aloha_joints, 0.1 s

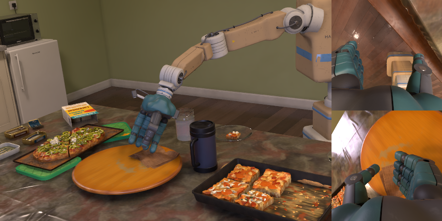R joints 0 80 52 -109 44 -31, 409 -951 114, 40 -50 -77, -91 -11 -40, 42, tips 0 -35 181, 43 32 184, 14 32 184, -14 32 184, -43 32 184. L joints 54 16 65 18 -116 100, 652 241 94, -2 0 -100, 0 -100 0, 156, tips 0 97 180, 43 -93 183, 14 -93 183, -14 -93 183, -43 -93 183. Torso joints 440. Camera 1952 -1021 728, -95 10 -31, 13 99 -9
[0.944, 0.279, 1.132, 0.321, -2.022, 1.740, 1.00, 0.000, 0.097, 0.180, 0.043, -0.093, 0.183, 0.014, -0.093, 0.183, -0.014, -0.093, 0.183, -0.043, -0.093, 0.183, 0.008, 1.398, 0.902, -1.906, 0.760, -0.546, 0.27, 0.000, -0.035, 0.181, 0.043, 0.032, 0.184, 0.014, 0.032, 0.184, -0.014, 0.032, 0.184, -0.043, 0.032, 0.184, 0.440]

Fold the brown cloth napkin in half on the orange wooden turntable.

[0.945, 0.280, 1.132, 0.322, -2.023, 1.740, 1.00, 0.000, 0.097, 0.180, 0.043, -0.093, 0.183, 0.014, -0.093, 0.183, -0.014, -0.093, 0.183, -0.043, -0.093, 0.183, 0.041, 1.380, 0.895, -2.004, 0.782, -0.649, 0.30, 0.000, -0.040, 0.181, 0.043, 0.037, 0.184, 0.014, 0.037, 0.184, -0.014, 0.037, 0.184, -0.043, 0.037, 0.184, 0.440]
